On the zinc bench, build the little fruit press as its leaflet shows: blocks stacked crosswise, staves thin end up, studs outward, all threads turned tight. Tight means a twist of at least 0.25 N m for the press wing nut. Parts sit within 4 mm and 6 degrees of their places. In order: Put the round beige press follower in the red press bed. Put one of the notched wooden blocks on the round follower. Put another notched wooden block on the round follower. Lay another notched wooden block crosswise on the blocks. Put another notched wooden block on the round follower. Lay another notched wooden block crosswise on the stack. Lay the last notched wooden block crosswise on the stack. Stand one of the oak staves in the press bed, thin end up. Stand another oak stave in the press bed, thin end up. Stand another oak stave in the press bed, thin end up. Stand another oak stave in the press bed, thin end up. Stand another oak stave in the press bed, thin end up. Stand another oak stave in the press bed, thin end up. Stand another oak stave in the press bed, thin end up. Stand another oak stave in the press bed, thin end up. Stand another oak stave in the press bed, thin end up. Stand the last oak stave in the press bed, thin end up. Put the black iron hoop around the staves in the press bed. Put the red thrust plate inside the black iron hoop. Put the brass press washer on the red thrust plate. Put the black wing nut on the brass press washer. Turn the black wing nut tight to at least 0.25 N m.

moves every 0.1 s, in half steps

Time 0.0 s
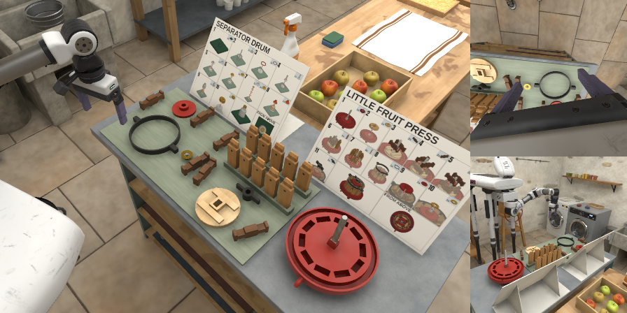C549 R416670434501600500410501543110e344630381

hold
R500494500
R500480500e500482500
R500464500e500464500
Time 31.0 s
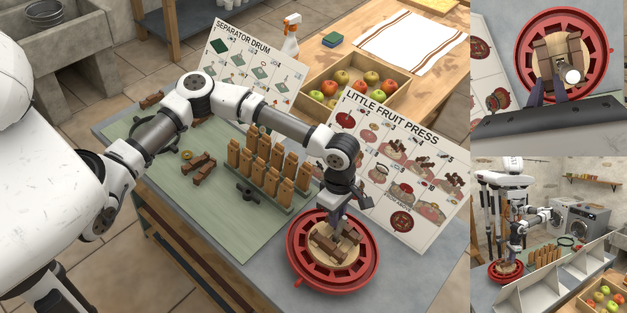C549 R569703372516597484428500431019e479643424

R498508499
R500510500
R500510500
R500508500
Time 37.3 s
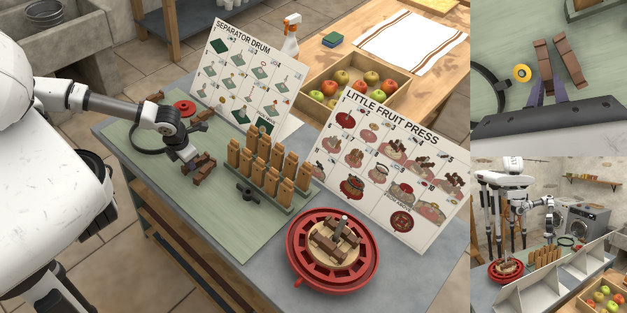C549 R468725436517597515566500425019e372640420

R500466500
R504438498
R510412493
R524398480500498500500
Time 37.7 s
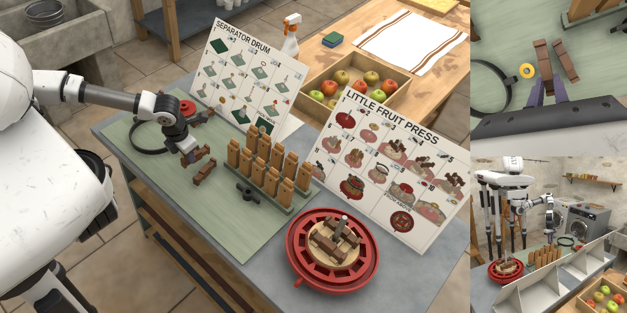C549 R469712436517597515566500425019e371634418

R545396466e532450506
R567408450e555482533
R582426439499498502500e579486548
R591446430e601498559
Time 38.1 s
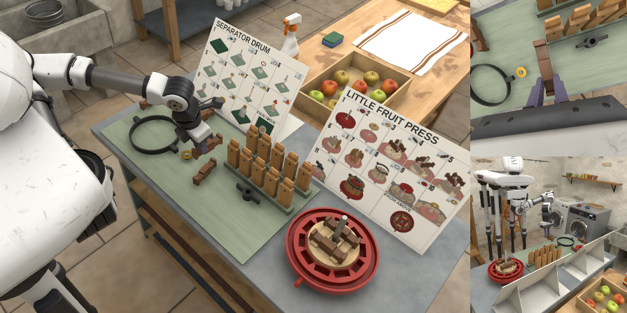C549 R482693426517597515567500426019e382627423

R597462425500498500500e618500559
R601478423e631496551
R602488421e641506544
R603494419e646502530
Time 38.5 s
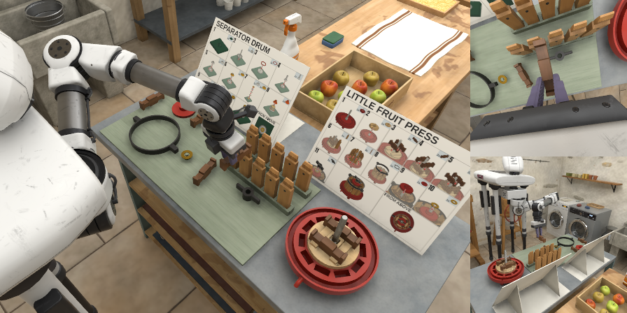C549 R500687411516598515568500426019e409626434

R605496421501498498500e648494514
R602498421e651512506
R602500421e645516494
R602504421498498499500e640506478
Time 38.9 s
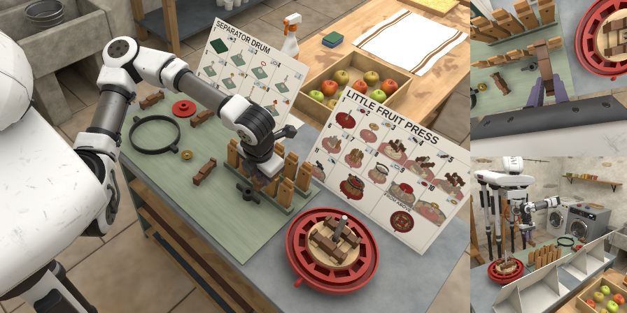C549 R522686394516598516568500427019e441628435

R603504419e633496463
R603508419e627502454
R602514421
R595524428
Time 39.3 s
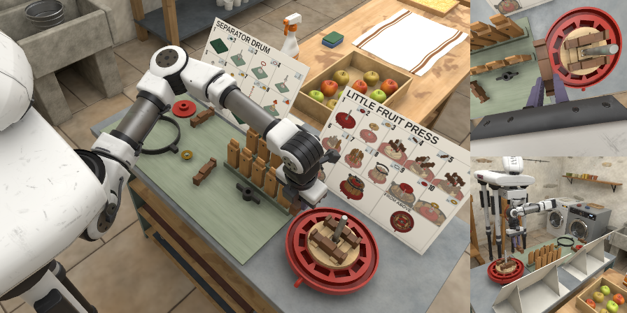C549 R546688374515598515569500428019e469628426

R579534439
R554540460
R525540483
R507530498
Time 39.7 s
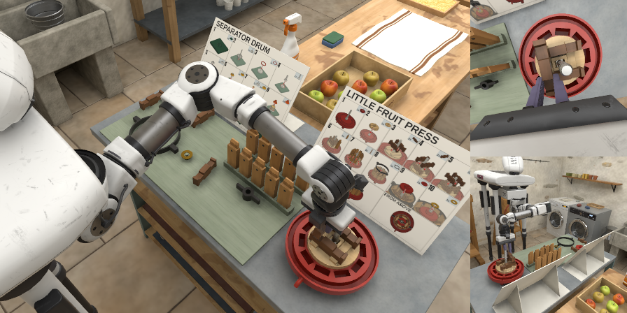C549 R558696365516598515569500428019e483632418

R500514503
R499504502500498500500
hold
hold
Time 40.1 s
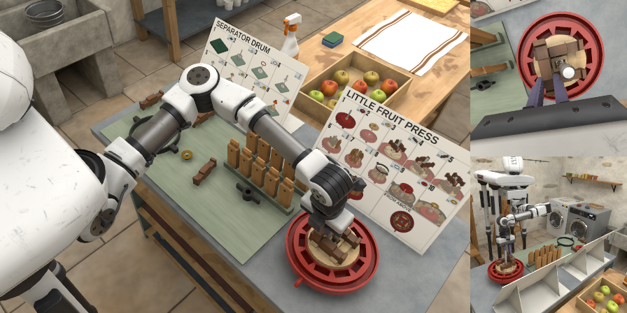C549 R558698365516598515570500428019e483633418

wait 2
R499504502503500500500
R499508502
R500510500
R501510498
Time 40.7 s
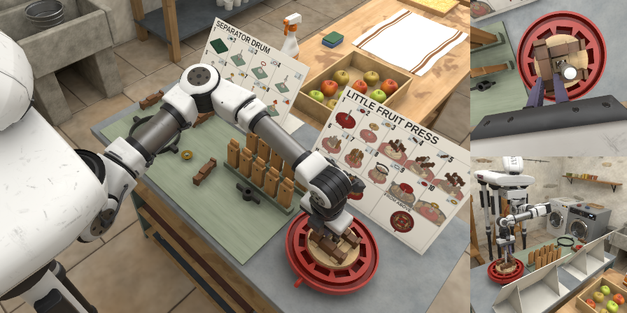C549 R558700365516597517570501428019e483633418

R500510500
R500510500
R500510500
R500508500
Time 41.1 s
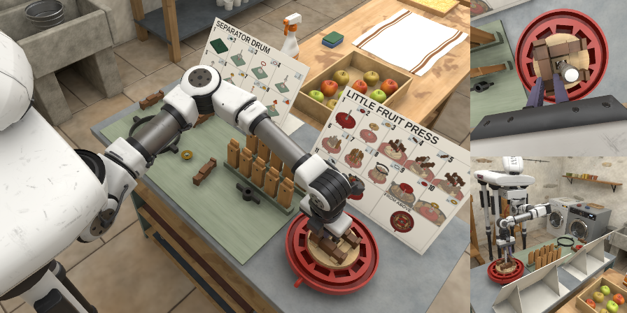C549 R558702365516597517570501428019e484634418

hold
hold
R500500500500500500510
R500500500500500500508
hold
